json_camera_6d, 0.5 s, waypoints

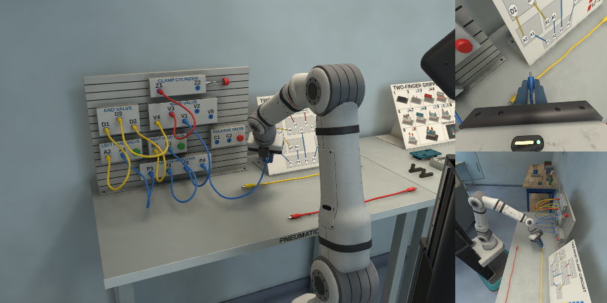R 139 24 1285, 16 53 83, 96 11 -26, 13. Base. Camera 606, 0 -93 -37
{"arm": {"position": [0.139, 0.024, 1.285], "rotation": [0.226, -0.839, 0.494, 0.960, 0.108, -0.256], "gripper": 0.013}, "base": [0.000, 0.000, 0.000]}

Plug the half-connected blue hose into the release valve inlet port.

{"arm": {"position": [0.002, -0.016, 1.276], "rotation": [-0.265, -0.860, 0.436, 0.938, -0.125, 0.322], "gripper": 0.000}, "base": [0.000, 0.000, 0.000]}
